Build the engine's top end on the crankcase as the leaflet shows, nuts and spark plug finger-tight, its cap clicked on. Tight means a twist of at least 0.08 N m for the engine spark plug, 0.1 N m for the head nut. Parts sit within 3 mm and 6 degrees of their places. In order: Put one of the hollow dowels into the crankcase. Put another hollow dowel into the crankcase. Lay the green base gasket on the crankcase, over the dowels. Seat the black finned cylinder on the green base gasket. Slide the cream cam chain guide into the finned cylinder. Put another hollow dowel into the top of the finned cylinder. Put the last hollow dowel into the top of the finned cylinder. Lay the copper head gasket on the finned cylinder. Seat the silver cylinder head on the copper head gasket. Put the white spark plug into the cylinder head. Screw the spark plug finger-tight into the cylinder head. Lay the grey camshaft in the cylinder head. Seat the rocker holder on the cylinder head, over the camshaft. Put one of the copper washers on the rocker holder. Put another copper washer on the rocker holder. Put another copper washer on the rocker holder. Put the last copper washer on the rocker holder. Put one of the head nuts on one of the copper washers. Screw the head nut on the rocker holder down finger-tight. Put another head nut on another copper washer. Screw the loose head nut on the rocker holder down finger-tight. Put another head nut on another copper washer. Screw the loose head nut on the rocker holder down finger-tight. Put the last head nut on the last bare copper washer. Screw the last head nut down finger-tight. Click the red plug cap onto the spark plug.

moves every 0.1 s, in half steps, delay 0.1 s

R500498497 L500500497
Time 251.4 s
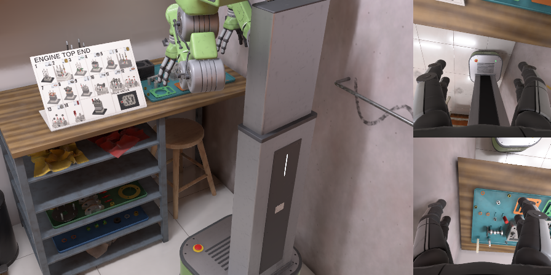C532 R533696758500600500423500436126t518426647i518574647m482574647r482426647e558661690 L474696672500600500577500564126t518574647i518426647m482426647r482574647e492661602

R500500497502496497500t500506500i500494500m500494500r500506500 L494504495498498499500
R498504499503490492500t500512500i500489500m500489500r500511500 L483510490497492498500
R496508499507482488500t500511500i500489500m500489500r500511500e492494491 L469518485492486497500e497504500
R492510501511474481500t500509499i500489499m500489499r500511499 L455526477488480496500
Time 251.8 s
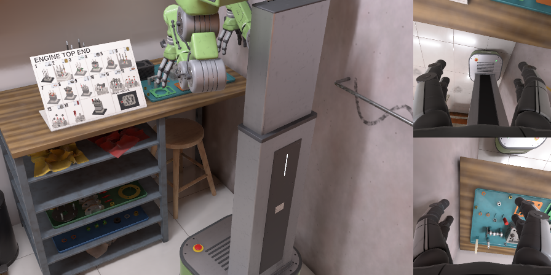C532 R533697758504600501426504432115t518435647i518565647m482565647r482435647e557661690 L471698671501600498574500567126t518574647i518426647m482426647r482574647e492661602

R489510502513466475500t500506500i500489500m500489500r500511500 L442534467486474495500
R486512505515458469500t500505500i500489500m500489500r500511500 L429542455484466491500
R486510509519452464500t500506500i500488500m500488500r500512500 L418542442483460490500
R486508512522448464500t500507500i500489500m500489500r500511500 L412542427482456491500
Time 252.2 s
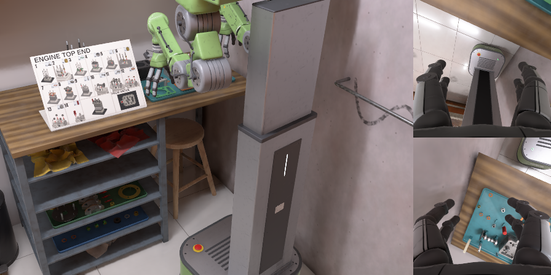C532 R531700760521597515450523417094t518443647i518553647m482553647r482447647e554662687 L458705663509599488559505581126t518574647i518426647m482426647r482574647e489661603

R486506515525446463500t500508500i500489500m500489500r500511500 L413540413483454492500
R490508520525444463500t500508500i500488500m500488500r500512500 L414534404485452494500
R493512522525444466500t500508500i500488500m500488500r500512500 L420526396484452495500
R498516526527444467500t500509500i500488500m500488500r500512500 L427520391484452498500
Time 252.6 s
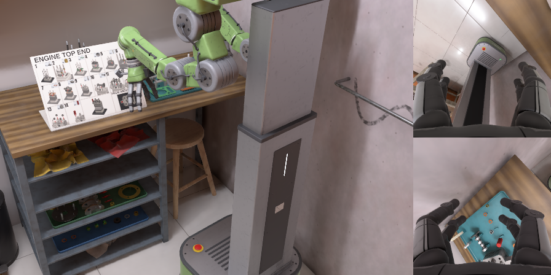C532 R529701765534584542495546411071t518452647i518539647m482539647r482461647e552668680 L440713644521596481529512595126t518574647i518426647m482426647r482574647e483660603

R503520527529444467500t500509500i500488500m500488500r500512500 L434516384487454500500
R502522524529446467500t500511500i500488500m500488500r500512500 L443512378489456502500
R498522516531448465500t500512500i500488500m500488500r500512500 L454506374490456503500
R492518507532448464500t500512500i500494500m500494500r500506500 L462502370491456506500
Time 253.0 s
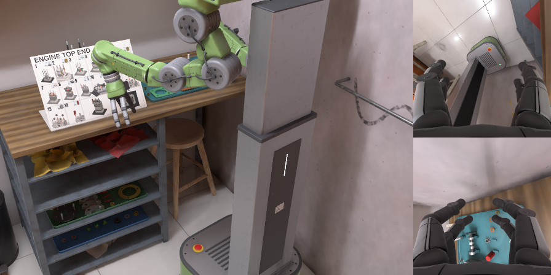C532 R528705771530565570541557429045t518464647i518525647m482525647r482475647e557676671 L427717620529594482496520598126t518574647i518426647m482426647r482574647e479660599

R487514498531450461500t500512500i500495500m500495500r500505500 L473500368490456507500
R477512491530452460500t500506499i500498499m500498499r500502499 L484498366491456508500
R469510482528454459500t500508497i500485495m500485495r500515495 L497496366493456510500
R466508475525456459500t500503500i500499500m500499500r500501500 L509496367493456510500
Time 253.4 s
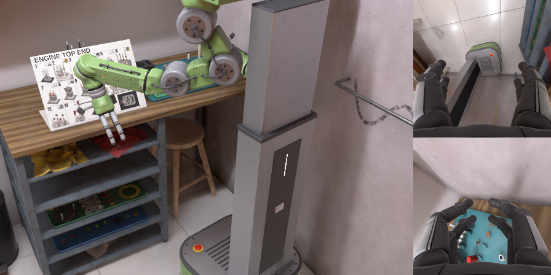C532 R523707771517541590577551462026t518477646i518519646m482519646r482481646e565682660 L422717592530595488463523590126t518574647i518426647m482426647r482574647e479661593

R466506472522462464500t500503501 L524494371495456514500
R469506475519468471500 L539490374495456516500
R475504479514476478500t500504499i500494498m500494498r500506498 L552488387497456520500
R483504482509482484500t500501500i500501500m500501500r500499500 L559488404499458524500
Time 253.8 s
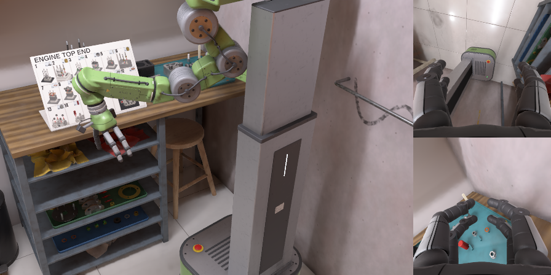C532 R515708766500525597594533491021t518480647i518518647m482518647r482482647e571684654 L427716565523597495434519572126t518574647i518426647m482426647r482574647e485663588

R491502488506488492500 L559486427499464524500
L553484449499470524500
L541484468500478520500
L529488481499484514500
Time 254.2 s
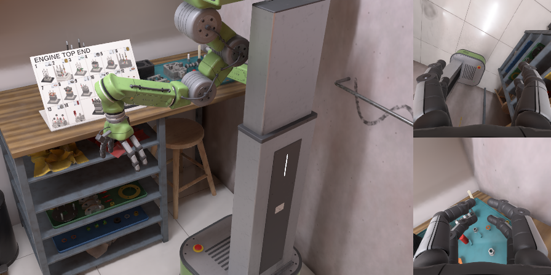C532 R513708764495522597596528499021t518481647i518518646m482518646r482482646e573685652 L438713551505600500415504553126t518574647i518426647m482426647r482574647e496668591

L516492492498490509500
hold
L501498498
hold
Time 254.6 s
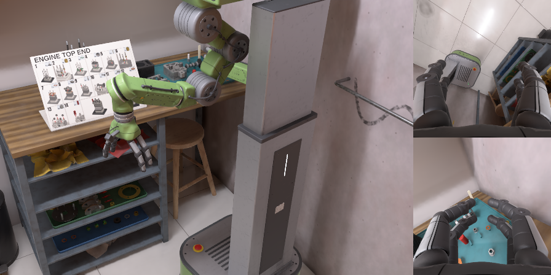C532 R513708764495522597596528499021t518481647i518518646m482518646r482482646e573685652 L440712550500600500412500548126t518574647i518426647m482426647r482574647e500670594

hold
hold
hold
R503498500
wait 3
R500498500501500498500
R492490501504496498500
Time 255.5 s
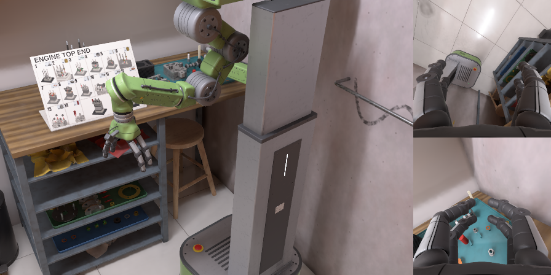C532 R513708764495522597596528499021t518481647i518518646m482518646r482482646e573685652 L440712550500600500412500548126t518574647i518426647m482426647r482574647e500670594

R479478502509490494500
R463466503514482491500
R449454502520474487500
R434442496524466481500
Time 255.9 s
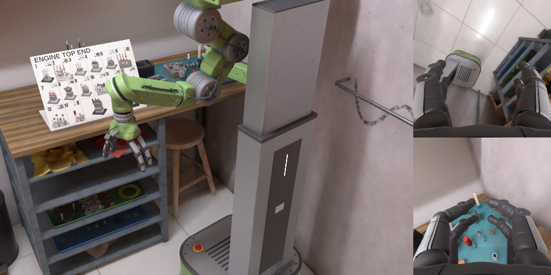C532 R509704765489516598597524507021t518481647i518518646m482518646r482482646e573685652 L440712550500600500412500548126t518574647i518426647m482426647r482574647e500670594

R420434488531460475500
R406430475536456472500
R396430463541450468500
R389434448543446465500
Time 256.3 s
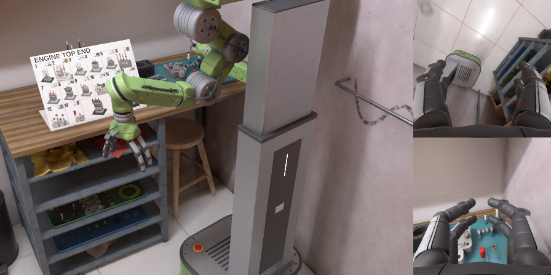C532 R491690762464500593593503536021t518481647i518518646m482518646r482482646e571685653 L440712550500600500412500548126t518574647i518426647m482426647r482574647e500670594

R388444432545444459500
R390458416548442456500
R397478404549440451500
R410496396551442448500
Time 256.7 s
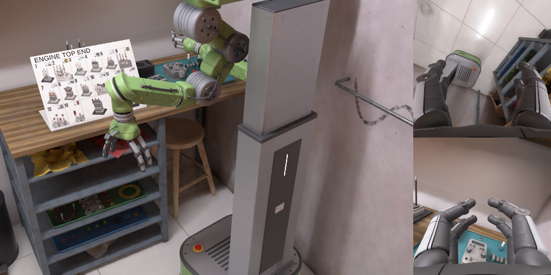C532 R466678748430489570568462562021t518481647i518518646m482518646r482482646e570684655 L440712550500600500412500548126t518574647i518426647m482426647r482574647e500670594

R426516395551442445500e492504507
R441532399549444444500
R461548409546448445500
R479558417545450446500
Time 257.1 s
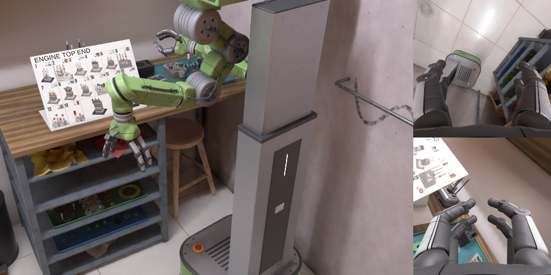C532 R449682726406502535520422559021t518481647i518518646m482518646r482482646e568684656 L440712550500600500412500548126t518574647i518426647m482426647r482574647e500670594

R497566430542454447500
R511566446539460447500e490498507
R521564458534464451500e490500507
R527558470529470454500e490498507
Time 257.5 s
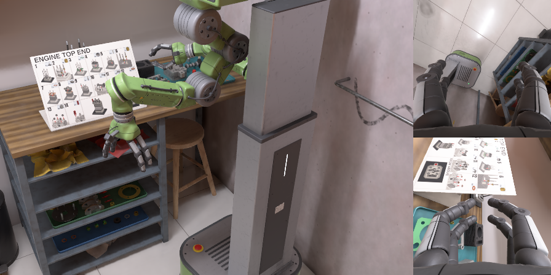C532 R446694712405529511477409534021t518481647i518518646m482518646r482482646e566683657 L440712550500600500412500548126t518574647i518426647m482426647r482574647e500670594

R530548480524474461500e491496506
R530538490521480468500e492498507
R526530495516484475500e494498505
R521520495511490481500e495498504
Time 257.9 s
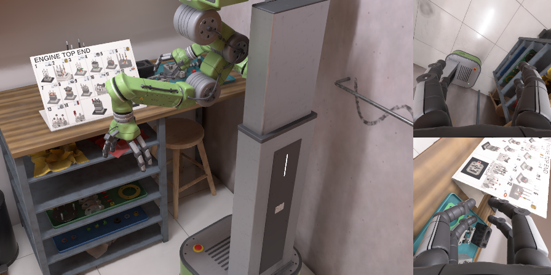C532 R453707705418557501443418506021t518481647i518518646m482518646r482482646e565683658 L440712550500600500412500548126t518574647i518426647m482426647r482574647e500670594

R512510497506494489500e496498502
R506504499e496498502
Re499500502
R501500498501500498500
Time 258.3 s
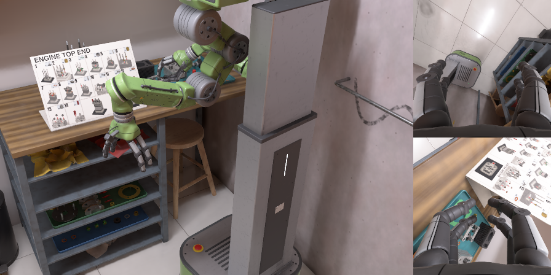C532 R456710705423564500436423498021t518481647i518518646m482518646r482482646e564682659 L440712550500600500412500548126t518574647i518426647m482426647r482574647e500670594

R501498498
R503498502
R513504510499496494500
R524510518498492486500
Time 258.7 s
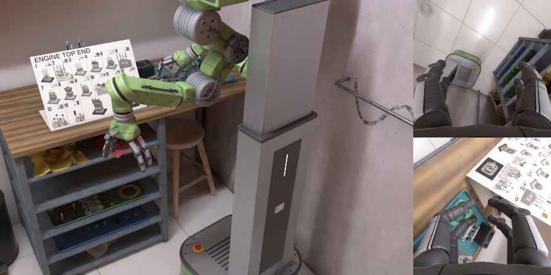C532 R456710705424565501435424498021t518481647i518518646m482518646r482482646e564682659 L440712550500600500412500548126t518574647i518426647m482426647r482574647e500670594

R537514530498488476500
R551518543498482469500
R567518554496476462500
R582520564493472455500
